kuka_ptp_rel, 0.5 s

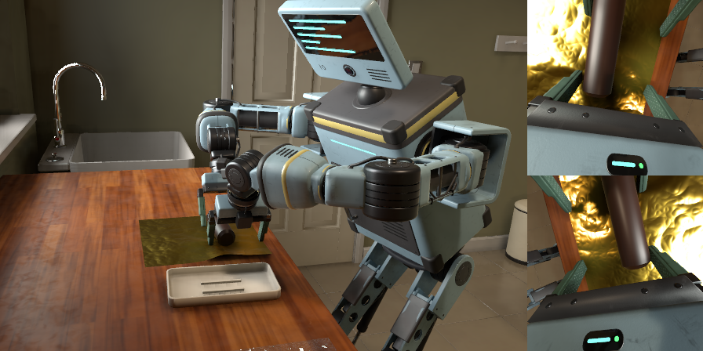R joints 118 50 -92 120 -90 63 -4, 460 -119 16, 12 42 -90, 96 -27 0, 110. L joints 121 22 -96 94 -72 65 -39, 490 -15 16, -11 -40 -91, -96 27 0, 110. Torso joints 385. Camera 1014 936 495, -51 -81 -29, -85 52 4

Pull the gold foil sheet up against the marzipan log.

R: PTP_REL {A1 -0.14, A2 -0.17, A3 0.17, A4 -1.52, A5 0.74, A6 0.24, A7 -1.06}
R: GRIP(103.9)
L: PTP_REL {A1 -0.46, A2 -0.67, A3 0.30, A4 -2.06, A5 0.39, A6 0.36, A7 -1.39}
L: GRIP(103.7)
